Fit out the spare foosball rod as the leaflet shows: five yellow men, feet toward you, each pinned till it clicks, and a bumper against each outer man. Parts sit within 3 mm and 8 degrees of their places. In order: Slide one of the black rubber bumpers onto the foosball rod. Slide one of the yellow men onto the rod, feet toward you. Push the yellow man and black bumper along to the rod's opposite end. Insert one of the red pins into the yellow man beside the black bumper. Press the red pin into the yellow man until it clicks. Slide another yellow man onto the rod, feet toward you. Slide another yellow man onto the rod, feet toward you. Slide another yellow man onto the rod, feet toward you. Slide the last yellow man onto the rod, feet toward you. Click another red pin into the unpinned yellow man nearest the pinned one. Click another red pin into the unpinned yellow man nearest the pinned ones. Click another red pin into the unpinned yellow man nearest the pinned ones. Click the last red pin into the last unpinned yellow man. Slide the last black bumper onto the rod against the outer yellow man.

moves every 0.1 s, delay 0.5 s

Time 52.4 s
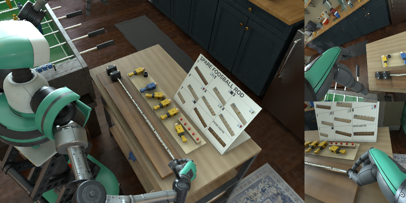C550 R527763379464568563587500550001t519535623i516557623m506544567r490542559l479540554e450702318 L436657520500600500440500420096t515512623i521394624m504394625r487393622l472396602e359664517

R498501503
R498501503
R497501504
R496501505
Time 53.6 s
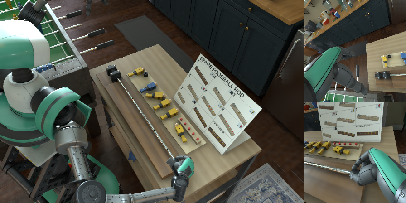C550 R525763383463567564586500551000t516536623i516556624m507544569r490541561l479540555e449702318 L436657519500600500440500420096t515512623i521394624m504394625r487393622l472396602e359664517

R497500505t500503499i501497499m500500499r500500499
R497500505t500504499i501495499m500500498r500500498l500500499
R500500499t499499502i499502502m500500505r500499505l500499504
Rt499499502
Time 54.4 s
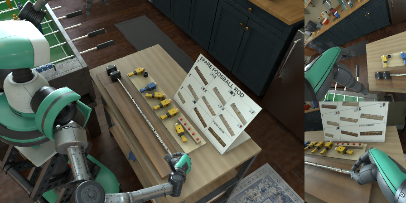C550 R523763387462567564586500551000t516540623i517553624m507544569r490541562l479539556e448701317 L436657520500600500440500420096t515512623i521394624m504394625r487393622l472396602e359664517

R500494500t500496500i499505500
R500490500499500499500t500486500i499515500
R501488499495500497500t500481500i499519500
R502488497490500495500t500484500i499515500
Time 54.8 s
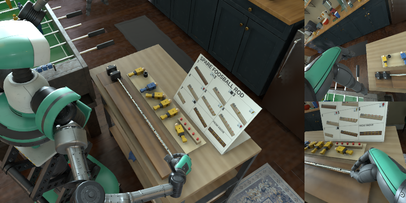C550 R523763386462567564586500551000t515540625i517553626m507544574r490540566l479539559e448701317 L436657520500600500440500420096t515512623i521394624m504394625r487393622l472396602e359664517

R502490495483500490500
R502492493476500486500
R502492493473500484500
R502492494473500484500
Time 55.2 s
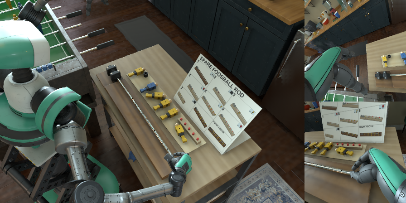C550 R523760386463569563586500551006t515532625i516562626m507544574r490540566l479539559e447699316 L436657520500600500440500420096t515512623i521394624m504394625r487393622l472396602e359664517

R503493495475500485500
R503495497478500487500e513449517
R501497499484500491500
R501498499490500494500
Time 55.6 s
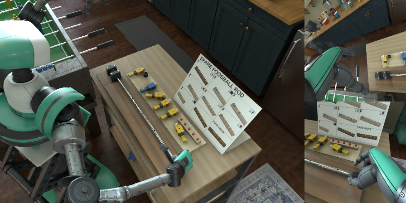C550 R525757383476589540586501550024t515520625i515573625m507544574r490540566l479539559e446683315 L436657519500600500440500420096t515512623i521394624m504394625r487393622l472396602e359664517

R501499498495500497500e502494504
R500500498498500499500
R500500499
hold
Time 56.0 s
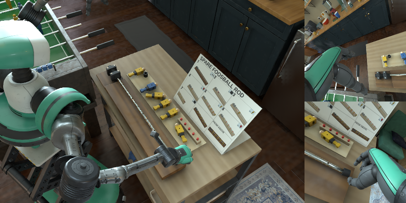C550 R527755380497600505586500550024t515520625i515573625m507544574r490540566l479539559e451662321 L436657520500600500440500420096t515512623i521394624m504394625r487393622l472396602e359664517

R500501500
R497508502
R495515505
R495521507
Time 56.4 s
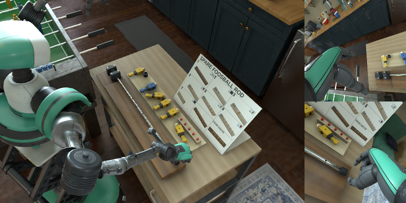C550 R527755379500600500586500550024t515520625i515573625m507544574r490540566l479539559e451661322 L436657520500600500440500420096t515512623i521394624m504394625r487393622l472396602e359664517

R496523506
R498518503
R500512500
hold
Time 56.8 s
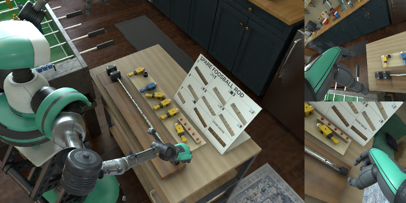C550 R526758380500600500586500550024t515520625i515573625m507544574r490540566l479539559e452663322 L436657520500600500440500420096t515512623i521394624m504394625r487393622l472396602e359664517

R500501499
hold
hold
Rt500506500i500495500
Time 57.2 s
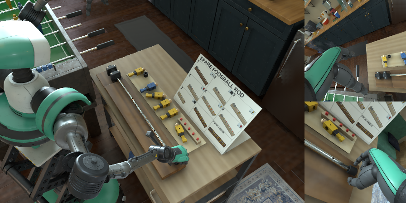C550 R525766382500600500586500550024t515520625i515573625m507544574r490540566l479539559e455668321 L436657520500600500440500420096t515512623i521394624m504394625r487393622l472396602e359664517

hold
Rt500506500i500494500
Rt500505500i500494500
Rt500505500i500494500
Rt499505500i500494500
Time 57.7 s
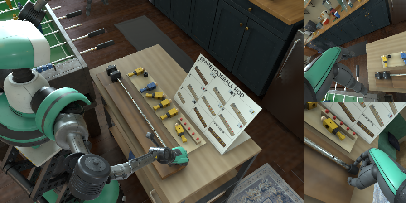C550 R525766382500600500586500550022t515521625i515572626m507544574r490540566l479539559e455668321 L436657520500600500440500420096t515512623i521394624m504394625r487393622l472396602e359664517

Rt500503499i501496499
Rt500507498i501492498m500500499r500500498l500500499
Rt501512496i502487496m500500497r500500497l501500497
Rt501513496
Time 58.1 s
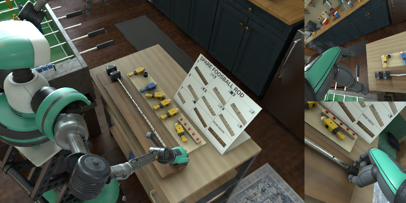C550 R525766382500600500586500550012t515528625i515566626m507544574r490540566l479539559e455668321 L436657520500600500440500420096t515512623i521394624m504394625r487393622l472396602e359664517

Rt501514496i502485495m500500497r500500497l501501497
Rm500500497r500500497
Rm500500497l500500498
Ri502486496m500500497r500500497l500500498
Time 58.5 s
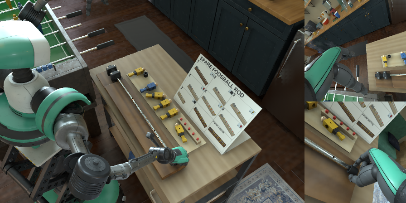C550 R525766382500600500586500550010t515529624i515564626m507544572r490540564l479539557e455668321 L436657520500600500440500420096t515512623i521394624m504394625r487393622l472396602e359664517

hold
R499500501m500500497r500500497l500501498
R499500502
R499500502m500500497r499501498l500501498
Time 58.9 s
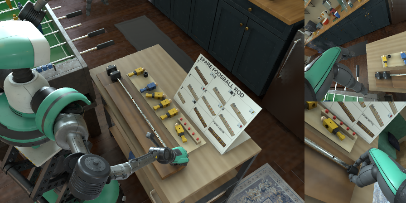C550 R525766382500600500586500550010t515529624i515564625m507544568r491540561l479540555e455668321 L436657520500600500440500420096t515512623i521394624m504394625r487393622l472396602e359664517

R499501502
R498501503
R498501503m500501499r500501499l500501499
R498500503
R498500504
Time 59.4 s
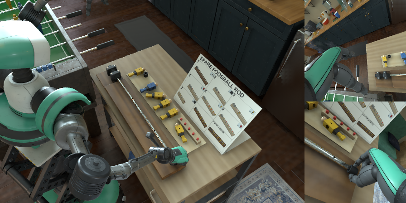C550 R525766382500600500586500550010t515529624i515564626m507544565r491540558l479540552e455669321 L436657520500600500440500420096t515512623i521394624m504394625r487393622l472396602e359664517

R497500505t502513497r500502499
R497501505
R497500505
R497500505
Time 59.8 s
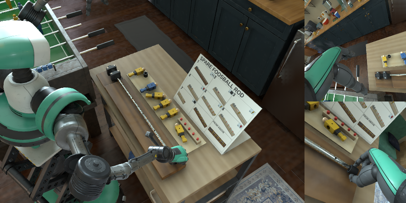C550 R524767383500600500587500550010t515529624i515564626m507545563r490541556l478542551e455670321 L436657520500600500440500420096t515512623i521394624m504394625r487393622l472396602e359664517

R497501505
R497500504
R497500505
R497500505
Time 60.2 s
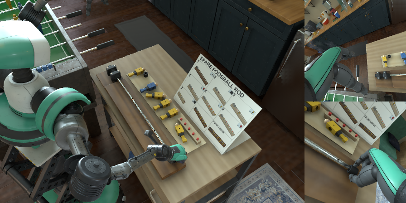C550 R523767385500600500587500550011t515529624i515564626m507545563r490543556l478542550e456670321 L436657520500600500440500420096t515512623i521394624m504394625r487393622l472396602e359664517

R497500505
R497500505
R497500505
R497500505
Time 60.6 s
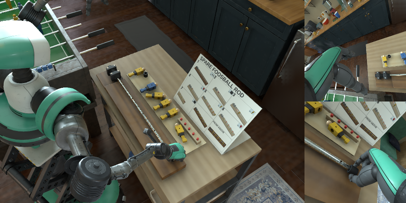C550 R522767387500600500587500550011t515529624i515564626m507545563r490543556l478542550e456671321 L436657520500600500440500420096t515512623i521394624m504394625r487393622l472396602e359664517

hold
R499500501
hold
hold
